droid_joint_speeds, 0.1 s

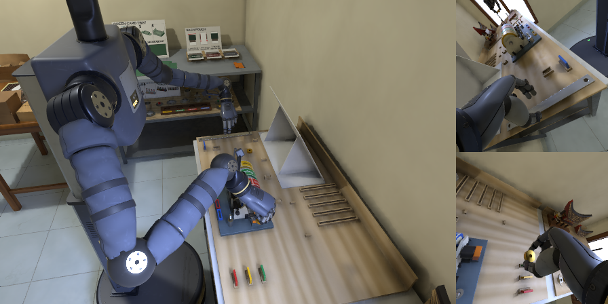R joints 23 45 -45 120 13 -86 69, 481 -231 194, 0 0 -100, 95 -30 1, 12, tips 16 28 124, 16 64 126, 6 45 63, -10 42 56, -22 41 51. L joints 9 49 -11 63 90 -80 -104, 408 451 62, 0 0 -100, -15 99 -1, 38, tips 15 -20 125, 24 -73 125, 6 -73 126, -10 -40 66, -21 -39 60. Torso joints 848. Base. Camera 358 -786 891, 4 78 -62, 100 -5 -1

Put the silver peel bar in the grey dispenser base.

[-0.37, 0.41, 0.15, 0.54, 0.02, -0.04, 0.20, 1.00, 0.000, 0.000, 0.000, 0.000, 0.000, 0.000, 0.000, 0.000, 0.000, 0.000, 0.000, 0.000, 0.000, 0.000, 0.000, 0.01, 0.00, 0.00, -0.01, 0.00, 0.00, 0.00, 0.61, 0.000, 0.000, 0.000, 0.000, 0.000, 0.000, 0.000, 0.000, 0.000, 0.000, 0.000, 0.000, 0.000, 0.000, 0.000, 0.000, 0.000, 0.000, 0.00]
